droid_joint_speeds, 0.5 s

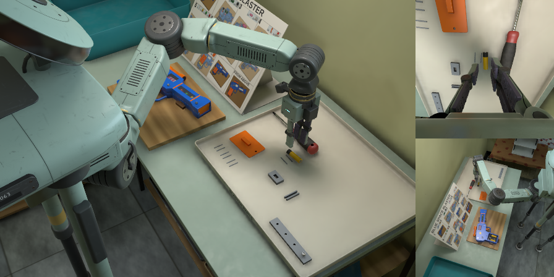R joints -35 110 87 101 69 90 -153, 696 -148 80, -1 0 -100, 100 -6 -1, 26. Torso joints 556. Base. Camera -41 -734 1004, 43 56 -71, 78 -62 -3

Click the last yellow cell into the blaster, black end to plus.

[0.03, -0.02, 0.05, 0.00, 0.03, -0.04, -0.04, 0.79, 0.000, 0.000, 0.000, 0.000]
